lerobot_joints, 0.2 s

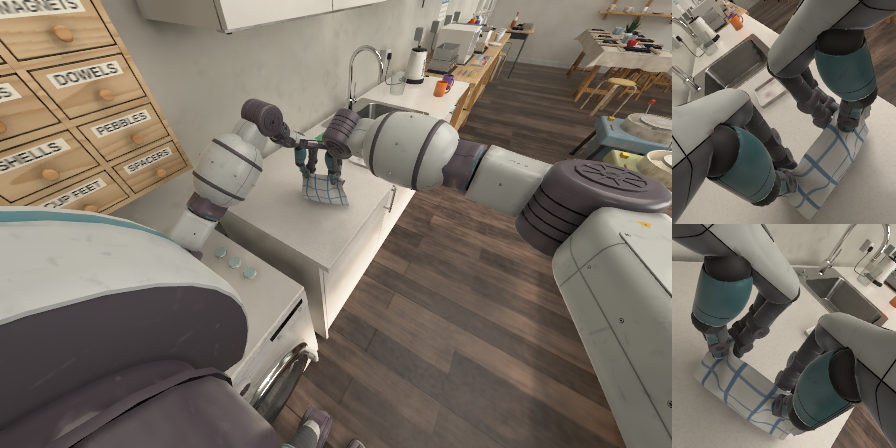R joints 93 -6 -94 78 -128 64 -115, 642 400 1055, -2 5 -100, 87 50 1, 0, tips 21 46 153, 31 63 155, 6 61 153. L joints 24 44 11 108 51 -87 1, 623 492 1054, 0 -5 -100, -99 11 0, 0, tips 21 -45 154, 31 -62 155, 6 -62 153. Torso joints 557. Head 33 49. Camera 109 43 1535, 55 36 -75, 54 -84 0
{"right_j1.pos": 92.7, "right_j2.pos": -6.4, "right_j3.pos": -93.7, "right_j4.pos": 78.0, "right_j5.pos": -127.9, "right_j6.pos": 63.7, "right_j7.pos": -115.2, "right_grip.pos": 0, "right_thumb_x.pos": 21.2, "right_thumb_y.pos": 45.6, "right_thumb_z.pos": 153.3, "right_index_x.pos": 30.7, "right_index_y.pos": 63.3, "right_index_z.pos": 155.2, "right_middle_x.pos": 6.2, "right_middle_y.pos": 61.5, "right_middle_z.pos": 152.9, "left_j1.pos": 23.5, "left_j2.pos": 44.0, "left_j3.pos": 10.7, "left_j4.pos": 107.7, "left_j5.pos": 50.6, "left_j6.pos": -86.6, "left_j7.pos": 1.1, "left_grip.pos": 0, "left_thumb_x.pos": 21.4, "left_thumb_y.pos": -44.5, "left_thumb_z.pos": 154.0, "left_index_x.pos": 30.5, "left_index_y.pos": -62.3, "left_index_z.pos": 154.8, "left_middle_x.pos": 5.8, "left_middle_y.pos": -61.9, "left_middle_z.pos": 153.4, "t1.pos": 556.9, "pan.pos": 33.0, "tilt.pos": 48.6}

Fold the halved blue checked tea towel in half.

{"right_j1.pos": 92.6, "right_j2.pos": -6.1, "right_j3.pos": -93.8, "right_j4.pos": 78.6, "right_j5.pos": -127.7, "right_j6.pos": 63.9, "right_j7.pos": -115.0, "right_grip.pos": 0, "right_thumb_x.pos": 25.1, "right_thumb_y.pos": 79.4, "right_thumb_z.pos": 138.7, "right_index_x.pos": 28.1, "right_index_y.pos": 39.1, "right_index_z.pos": 143.9, "right_middle_x.pos": 6.8, "right_middle_y.pos": 53.7, "right_middle_z.pos": 148.4, "left_j1.pos": 22.8, "left_j2.pos": 44.1, "left_j3.pos": 11.0, "left_j4.pos": 108.1, "left_j5.pos": 50.9, "left_j6.pos": -86.8, "left_j7.pos": 1.1, "left_grip.pos": 0, "left_thumb_x.pos": 25.5, "left_thumb_y.pos": -79.9, "left_thumb_z.pos": 139.0, "left_index_x.pos": 28.0, "left_index_y.pos": -38.2, "left_index_z.pos": 144.1, "left_middle_x.pos": 6.9, "left_middle_y.pos": -54.6, "left_middle_z.pos": 149.2, "t1.pos": 556.9, "pan.pos": 33.0, "tilt.pos": 48.6}
